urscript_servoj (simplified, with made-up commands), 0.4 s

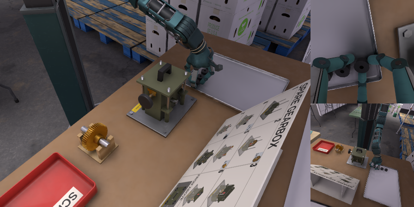R joints 43 17 51 37 -41 119, 420 -255 18, 0 -1 -100, -100 7 0, 33, tips 0 -27 151, 19 11 149, -22 13 151. Torso joints 817. Base. Camera 120 -893 571, 14 69 -70, 98 -19 1
servoj([0.7466, 0.3048, 0.8926, 0.6508, -0.7235, 2.0693])
rq_move(198)
set_thumb([0.000, -0.027, 0.151])
set_index([0.019, 0.011, 0.149])
set_middle([-0.022, 0.013, 0.151])
set_torso([0.817])
set_base([0.000, 0.000, 0.0000])

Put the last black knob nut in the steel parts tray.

servoj([0.7552, 0.2780, 0.9785, 0.6181, -0.7802, 2.1147])
rq_move(151)
set_thumb([0.000, -0.036, 0.153])
set_index([0.037, 0.022, 0.154])
set_middle([-0.032, 0.018, 0.153])
set_base([0.000, 0.000, 0.0006])
